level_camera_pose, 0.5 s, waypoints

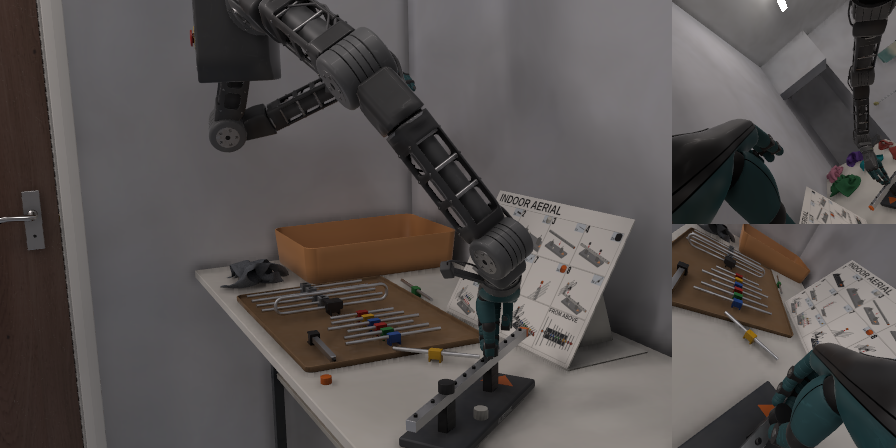R 238 486 1326, -2 100 1, 18 -1 98, 18, tips 14 28 124, 24 60 125, 6 62 126, -10 40 65. L 130 120 1973, 34 71 -62, -34 70 62, 96, tips 15 12 123, 21 -106 124, 4 -106 125, -13 -107 122. Base. Camera 579, -1 20 98, 100 4 0
R560621581498600501518499598018t500500500i500500500m500500500r500500500 L533530743534571438466570562096t500500500i500500500m500500500r500500500 B500500500

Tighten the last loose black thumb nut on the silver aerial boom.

R560621582500600501583500556002t502518495i499492498m500493496r500500495
